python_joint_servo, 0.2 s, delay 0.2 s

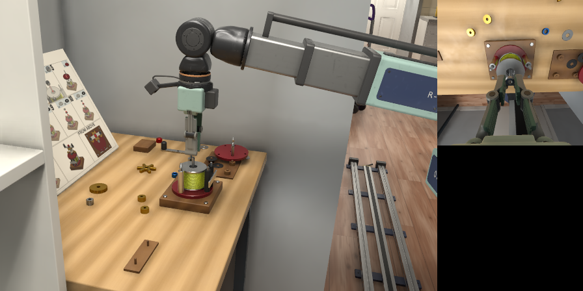R joints 1 99 98 85 0 -99 6, 685 -11 124, 0 0 -100, -13 -99 0, 15. Torso joints 620. Base. Camera 557 847 466, 8 -93 -36, -99 -10 4
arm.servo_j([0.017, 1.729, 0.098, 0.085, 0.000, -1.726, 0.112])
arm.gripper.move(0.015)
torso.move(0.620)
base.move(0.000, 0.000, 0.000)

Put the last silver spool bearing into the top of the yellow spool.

arm.servo_j([0.018, 1.722, 0.099, 0.086, 0.001, -1.740, 0.119])
arm.gripper.move(0.009)
